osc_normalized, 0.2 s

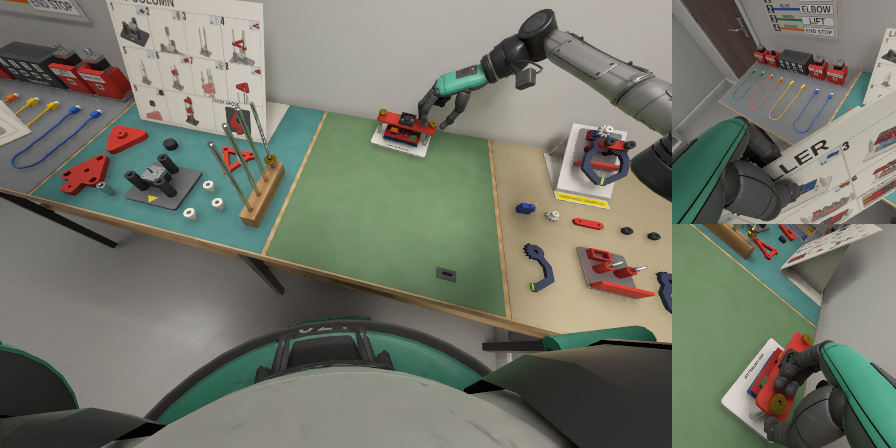R 596 -317 936, 2 6 -100, 34 94 6, 31, tips 15 24 124, 24 70 125, 6 70 125, -10 40 66, -21 39 60. L 344 626 1323, 7 -27 -96, -79 -60 11, 0, tips 15 -35 124, 21 -48 125, 4 -47 124, -12 -45 121, -27 -48 109. Base. Head -6 56. Camera 109 -6 1313, 48 -6 -87, -10 -99 1

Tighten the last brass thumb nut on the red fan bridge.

[0.000, 0.000, 0.000, 0.000, 0.000, 0.000, 0.36, 0.000, 0.000, 0.000, 0.000, 0.000, 0.000, 0.000, 0.000, 0.000, 0.000, 0.000, 0.000, 0.000, 0.000, 0.000, 0.000, 0.000, 0.000, 0.000, 0.000, 0.000, 0.99, 0.000, 0.000, 0.000, 0.000, 0.000, 0.000, 0.000, 0.000, 0.000, 0.000, 0.000, 0.000, 0.000, 0.000, 0.000, 0.000, 0.000, 0.000, 0.000, 0.000]
